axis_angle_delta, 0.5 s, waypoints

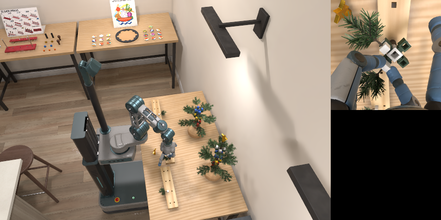R 411 -144 118, 0 0 -100, 72 -70 0, 8, tips 0 -13 157, 97 0 156, 0 14 157, -98 0 156. Base. Camera 303 -984 1665, 7 63 -77, 99 -12 -1

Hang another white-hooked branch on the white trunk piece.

position: 0.0 -0.1 -0.2; gripper: 1.8; thumb: 0.0 -0.7 0.0; index: 0.4 0.0 -0.2; middle: 0.0 0.6 0.0; ring: -0.3 0.0 -0.2
base: 0.0 0.0 0.0
